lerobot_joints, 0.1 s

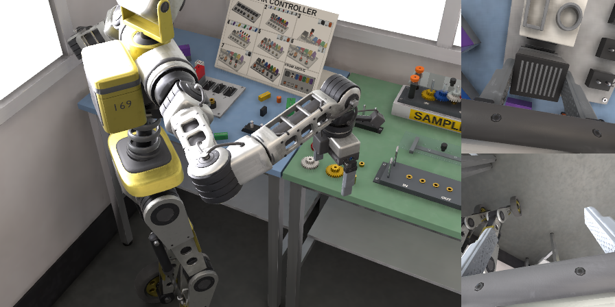R joints 50 104 -33 110 105 -104 12, 290 -476 352, 0 0 -100, 0 -100 0, 110. L joints -41 43 51 94 68 -90 -83, 186 567 64, 13 -16 -98, -78 -62 0, 56. Torso joints 482. Base. Camera -230 -1254 1232, 26 70 -67, 92 -38 -4
{"right_j1.pos": 50.3, "right_j2.pos": 104.0, "right_j3.pos": -33.3, "right_j4.pos": 109.6, "right_j5.pos": 104.7, "right_j6.pos": -103.5, "right_j7.pos": 11.8, "right_grip.pos": 100, "left_j1.pos": -41.0, "left_j2.pos": 42.8, "left_j3.pos": 51.2, "left_j4.pos": 93.7, "left_j5.pos": 68.4, "left_j6.pos": -89.9, "left_j7.pos": -83.2, "left_grip.pos": 51, "t1.pos": 482.4, "forward.pos": 0.0, "left.pos": 0.0, "turn_left.pos": 0.0}

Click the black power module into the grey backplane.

{"right_j1.pos": 50.2, "right_j2.pos": 103.7, "right_j3.pos": -32.8, "right_j4.pos": 109.7, "right_j5.pos": 104.6, "right_j6.pos": -104.0, "right_j7.pos": 12.2, "right_grip.pos": 100, "left_j1.pos": -40.3, "left_j2.pos": 42.7, "left_j3.pos": 49.6, "left_j4.pos": 92.2, "left_j5.pos": 67.9, "left_j6.pos": -88.5, "left_j7.pos": -84.0, "left_grip.pos": 41, "t1.pos": 482.0, "forward.pos": 0.1, "left.pos": 0.1, "turn_left.pos": 0.0}
